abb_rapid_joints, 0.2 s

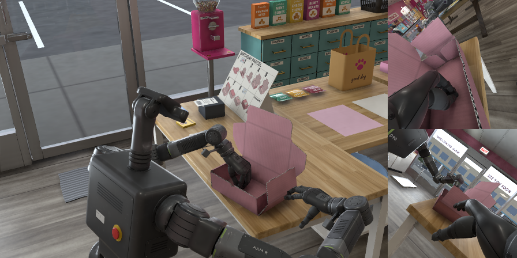R joints 69 60 -49 80 141 -80 -80, 516 -258 824, 1 55 -83, 0 83 55, 88, tips 40 8 126, 21 111 122, 4 112 124, -13 119 117, -32 110 98. L joints 73 28 -50 100 76 -79 -18, 522 34 777, 0 -1 -100, -25 97 -1, 0, tips 13 -46 122, 21 -48 125, 5 -49 125, -12 -51 122, -28 -53 109. Torso joints 131. Base. Camera -462 -968 1738, 55 70 -45, 77 -64 -5
T_ROB_R: MoveAbsJ [68.9,60.4,-48.7,80.5,140.7,-79.5,-79.8], vmax, fine, tool0;
T_ROB_R: g_MoveTo 88.4;
T_ROB_R: Set_thumb [40.3,8.0,125.9];
T_ROB_R: Set_index [21.2,110.7,122.2];
T_ROB_R: Set_middle [4.1,112.2,123.8];
T_ROB_R: Set_ring [-13.5,118.7,117.2];
T_ROB_R: Set_little [-31.5,110.4,98.0];
T_ROB_L: MoveAbsJ [72.7,27.9,-50.3,99.7,76.2,-79.4,-18.1], vmax, fine, tool0;
T_ROB_L: g_MoveTo 0.0;
T_ROB_L: Set_thumb [13.0,-46.0,122.3];
T_ROB_L: Set_index [20.8,-48.5,124.8];
T_ROB_L: Set_middle [4.7,-49.2,124.6];
T_ROB_L: Set_ring [-12.5,-51.3,121.8];
T_ROB_L: Set_little [-27.9,-53.0,109.0];
Set_torso [130.8];
Set_base [0.0,0.0,0.0];

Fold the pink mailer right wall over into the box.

T_ROB_R: MoveAbsJ [69.1,60.3,-48.7,80.4,140.7,-79.6,-79.7], vmax, fine, tool0;
T_ROB_R: g_MoveTo 96.0;
T_ROB_R: Set_thumb [18.3,-10.0,123.9];
T_ROB_R: Set_index [20.9,106.0,124.2];
T_ROB_R: Set_middle [3.8,106.2,125.7];
T_ROB_R: Set_ring [-12.5,106.7,121.2];
T_ROB_R: Set_little [-29.0,105.7,101.3];
T_ROB_L: MoveAbsJ [71.8,28.1,-51.0,99.4,75.3,-79.0,-18.7], vmax, fine, tool0;
T_ROB_L: Set_thumb [19.2,-73.0,107.2];
T_ROB_L: Set_index [19.0,-31.9,116.8];
T_ROB_L: Set_middle [5.0,-41.0,120.0];
T_ROB_L: Set_ring [-12.5,-52.0,121.8];
T_ROB_L: Set_little [-27.9,-53.2,109.0];
Set_base [0.0,0.1,0.0];
